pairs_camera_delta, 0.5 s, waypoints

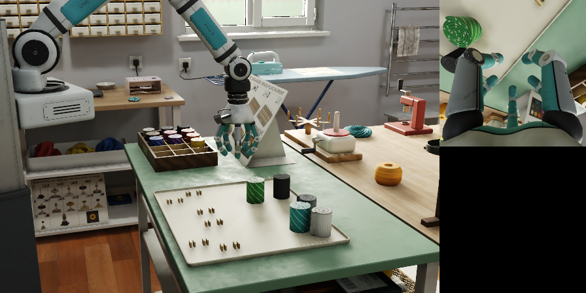R 54 11 1614, 0 96 29, 0 -29 96, 62, tips 0 -39 147, 37 -12 147, 23 32 147, -23 31 147, -37 -12 147. Base. Camera 1396, -1 -96 -28

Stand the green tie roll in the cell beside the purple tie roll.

position x=+49 y=+53 z=-102 rotation rx=-0.5 ry=+5.4 rz=+1.3 grip=+1 thumb thumb_x=+0 thumb_y=+0 thumb_z=+0 index index_x=+0 index_y=+0 index_z=+0 middle middle_x=+0 middle_y=+0 middle_z=+0 ring ring_x=+0 ring_y=-1 ring_z=+0 little little_x=+0 little_y=+0 little_z=+0 | base forward=+0 left=+0 turn_left=+0.0
